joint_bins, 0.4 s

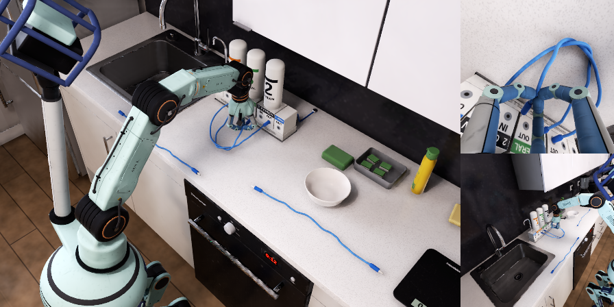R joints -11 23 75 -3 65 -98, 559 104 968, 11 1 -99, -34 94 -2, 3, tips 0 -11 133, 8 5 133, -6 5 131. Torso joints 160. Base. Camera -201 -886 2080, 41 58 -71, 81 -58 0

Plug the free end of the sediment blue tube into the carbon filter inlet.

128 134 121 129 129 124 0 128 128 128 128 128 128 128 128 128 128 128 128 128
